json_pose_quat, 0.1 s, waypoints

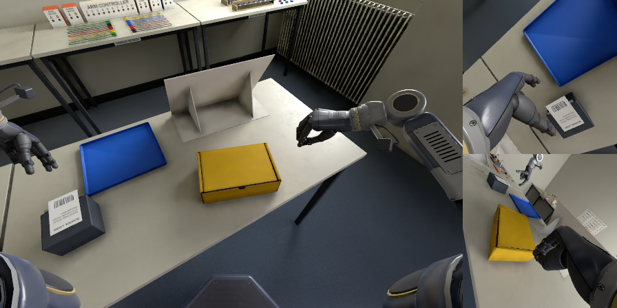R 497 -213 1023, 10 33 -94, 28 90 34, 0, tips 15 46 122, 22 51 126, 6 49 125, -12 51 121, -27 53 109. L 415 532 1007, -59 -39 -71, -59 -39 71, 96, tips 15 12 123, 24 -106 124, 6 -106 125, -10 -40 66, -21 -39 60. Base. Head 0 52. Camera 108 0 1460, 62 0 -78, 0 -100 0
{"right": {"position": [0.497, -0.213, 1.023], "rotation": [0.026, 0.147, 0.974, 0.172], "gripper": 0.000, "thumb": [0.015, 0.046, 0.122], "index": [0.022, 0.051, 0.126], "middle": [0.006, 0.049, 0.125], "ring": [-0.012, 0.051, 0.121], "little": [-0.027, 0.053, 0.109]}, "left": {"position": [0.415, 0.532, 1.007], "rotation": [0.336, 0.813, -0.438, -0.184], "gripper": 0.096, "thumb": [0.015, 0.012, 0.123], "index": [0.024, -0.106, 0.124], "middle": [0.006, -0.106, 0.125], "ring": [-0.010, -0.040, 0.066], "little": [-0.021, -0.039, 0.060]}, "base": [0.000, 0.000, 0.000], "head": [0.002, 0.901]}

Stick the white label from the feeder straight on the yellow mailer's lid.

{"right": {"position": [0.498, -0.213, 1.024], "rotation": [0.025, 0.147, 0.974, 0.173], "thumb": [0.020, 0.076, 0.104], "index": [0.019, 0.031, 0.115], "middle": [0.005, 0.040, 0.120], "ring": [-0.012, 0.052, 0.121]}, "left": {"position": [0.415, 0.533, 1.004], "rotation": [0.337, 0.812, -0.440, -0.182], "thumb": [0.015, 0.008, 0.124], "index": [0.024, -0.100, 0.124], "middle": [0.006, -0.101, 0.125], "ring": [-0.010, -0.040, 0.067], "little": [-0.021, -0.038, 0.061]}, "head": [0.004, 0.898]}
